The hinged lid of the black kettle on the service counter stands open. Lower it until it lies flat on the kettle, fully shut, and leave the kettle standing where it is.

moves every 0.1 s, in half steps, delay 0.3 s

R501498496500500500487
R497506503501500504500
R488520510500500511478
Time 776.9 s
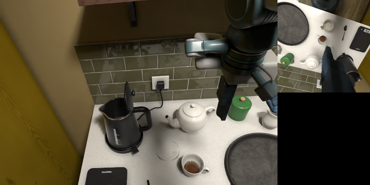C545 R540596322500600500400500500090e561492238

R482532519501500515500
R477536522500500517489
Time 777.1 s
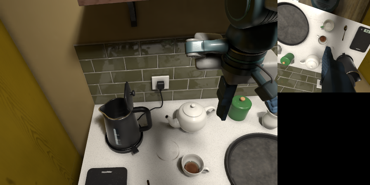C545 R540596322500600500400500500079e561492238

R475538523499500519500
R473540526501500522489
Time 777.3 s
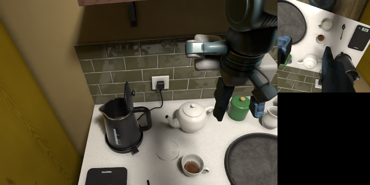C545 R538599324495600500400495500065e561493240

R470542530502500524500
R469544533502500524489
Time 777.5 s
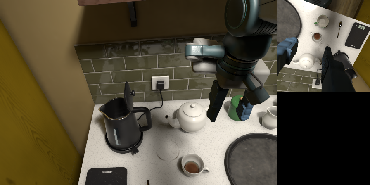C545 R535603327489599500401489500054e561494243

R467544537502500524500
R465544538502500524488
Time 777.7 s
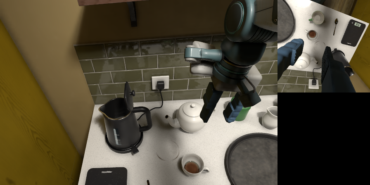C545 R532608330481598499402481500044e561496248

R464542540501500526500
R463538542501500526489
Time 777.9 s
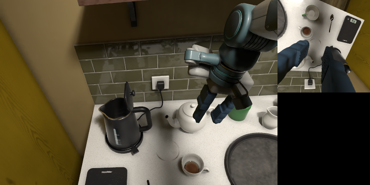C545 R529613334472596500404472500033e561498254

R462534546501500526500
R461532548502502524490
